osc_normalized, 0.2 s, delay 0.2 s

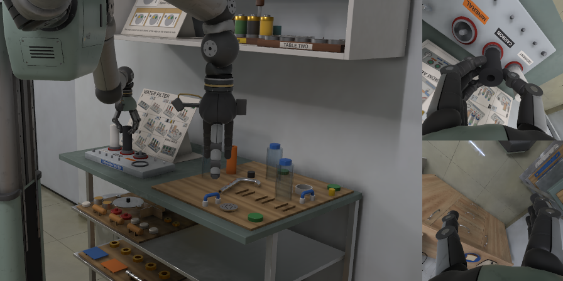R 468 -300 321, 0 0 -100, 0 100 0, 126, tips 0 -75 145, 23 74 147, 0 74 147, -23 74 147. L 51 801 134, 2 1 -100, -99 12 -2, 34, tips 0 24 144, 23 -20 145, 0 -27 147, -23 -18 145. Base. Camera 492 -1334 614, -4 97 -23, 100 4 2

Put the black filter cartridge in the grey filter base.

[0.000, 0.000, 0.000, 0.000, 0.000, 0.000, -1.00, 0.000, 0.000, 0.000, 0.000, 0.000, 0.000, 0.000, 0.000, 0.000, 0.000, 0.000, 0.000, -0.004, -0.003, -0.021, 0.000, 0.000, 0.000, 0.70, 0.000, 0.000, 0.000, 0.000, 0.000, 0.000, 0.000, 0.009, -0.007, 0.000, 0.000, 0.000, 0.000, 0.000, 0.000]
